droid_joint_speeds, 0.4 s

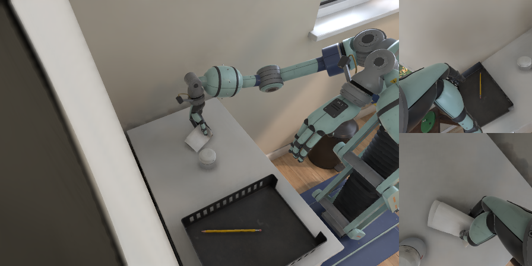R joints 57 33 -15 52 43 -109 73, 624 -399 32, -13 74 -66, 13 -65 -75, 0, tips 16 43 123, 21 56 125, 4 55 125, -12 52 122. L joints 100 17 -67 105 67 -109 79, 504 -4 314, 0 0 -100, -100 0 0, 96, tips 15 12 123, 21 -106 124, 4 -106 125, -13 -107 122. Torso joints 409. Camera 917 274 844, -25 -62 -74, -89 44 -7

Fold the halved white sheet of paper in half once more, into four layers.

[0.09, 0.01, -0.06, -0.28, -0.07, 0.16, -0.18, 1.00, -0.001, -0.012, 0.006, -0.001, 0.006, 0.002, 0.000, 0.000, 0.000, 0.000, 0.000, 0.000, 0.00, 0.00, 0.00, -0.01, 0.00, 0.00, 0.00, 0.00, 0.000, 0.000, 0.000, 0.000, 0.000, 0.000, 0.000, 0.000, 0.000, 0.000, 0.000, 0.000, 0.000]
